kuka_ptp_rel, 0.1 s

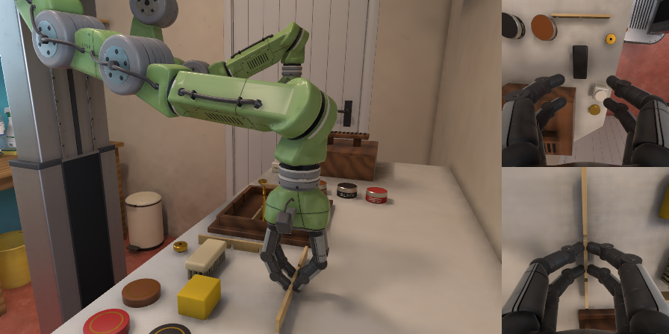R joints 7 38 24 22 148 102 -42, 649 -267 28, 0 0 -100, -100 -6 0, 0, tips 19 -7 146, 18 9 146, -18 8 146, -18 -8 146. L joints 14 -16 81 52 69 -159 58, 479 300 174, 0 0 -100, -100 -6 0, 55, tips 18 36 147, 18 -36 146, -18 -36 146, -18 35 147. Torso joints 836. Base. Camera 763 -740 333, -36 90 -26, 93 37 0

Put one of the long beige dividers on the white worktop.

R: PTP_REL {A1 -0.02, A2 0.01, A3 -0.08, A4 0.01, A5 0.04, A6 -0.09, A7 0.06}
R: GRIP(0.2)
L: GRIP(55.6)
